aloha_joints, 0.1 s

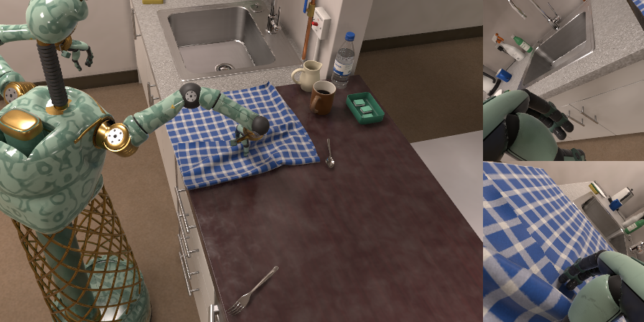R joints 124 27 -60 68 -107 88 51, 366 -420 13, 2 1 -100, 71 71 2, 55, tips 13 6 105, 18 73 105, 3 74 105. L joints 147 69 64 134 93 75 -126, 346 191 102, 0 0 -100, -98 17 0, 22, tips 13 -22 105, 18 -57 106, 4 -57 106. Torso joints 683. Camera -709 -927 1173, 63 30 -72, 48 -88 5
[2.567, 1.213, 1.113, 2.330, 1.621, 1.306, -2.205, 0.28, 0.013, -0.022, 0.105, 0.018, -0.057, 0.106, 0.004, -0.057, 0.106, 2.158, 0.479, -1.053, 1.188, -1.870, 1.540, 0.895, 0.68, 0.013, 0.006, 0.105, 0.018, 0.073, 0.105, 0.003, 0.074, 0.105, 0.683]

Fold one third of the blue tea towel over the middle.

[2.569, 1.212, 1.114, 2.332, 1.623, 1.308, -2.203, 0.28, 0.012, -0.022, 0.105, 0.018, -0.057, 0.106, 0.004, -0.057, 0.105, 2.155, 0.475, -1.046, 1.197, -1.864, 1.534, 0.892, 0.78, 0.015, -0.001, 0.105, 0.018, 0.076, 0.105, 0.003, 0.076, 0.105, 0.683]
